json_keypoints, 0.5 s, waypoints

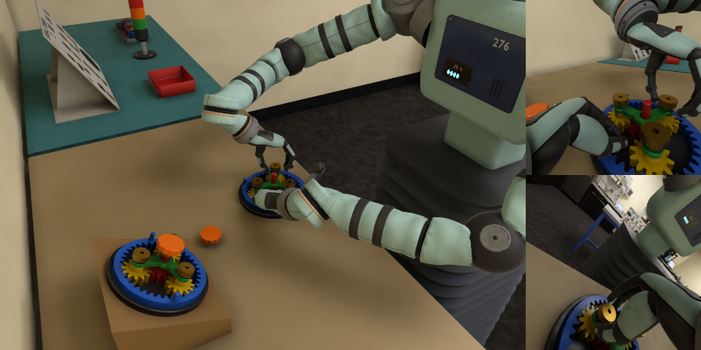R 389 -214 55, -13 5 -99, -91 38 14, 35, tips 13 16 104, 18 63 105, 3 63 105. L 436 -144 16, -39 -57 -72, -82 57 -1, 0, tips 15 -31 105, 14 -47 105, 5 -37 62. Base. Camera 765 490 620, -35 -72 -60, -90 44 0
{"right": {"points": [404.1, -221.0, 173.9, 413.6, -225.0, 51.3, 363.7, -204.0, 58.9], "thumb": [12.7, 15.9, 104.0], "index": [18.1, 63.2, 105.1], "middle": [3.5, 63.2, 105.4]}, "left": {"points": [482.8, -76.0, 102.7, 427.7, -138.6, 15.9, 444.1, -150.1, 16.1], "thumb": [15.2, -31.1, 104.6], "index": [13.9, -47.0, 105.0], "middle": [5.0, -36.6, 62.1]}, "base": [0.0, 0.0, 0.000]}

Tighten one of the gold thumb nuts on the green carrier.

{"right": {"points": [406.5, -224.6, 176.9, 411.7, -226.7, 54.8, 370.2, -209.3, 61.3], "thumb": [12.6, 21.9, 104.0], "index": [18.1, 56.7, 105.1], "middle": [3.4, 56.2, 105.4]}, "left": {"points": [482.3, -76.3, 92.6, 425.9, -137.4, 5.4, 443.9, -150.0, 5.4], "thumb": [7.6, -28.9, 104.6], "index": [11.9, -50.2, 106.0], "middle": [5.2, -36.8, 62.1]}}
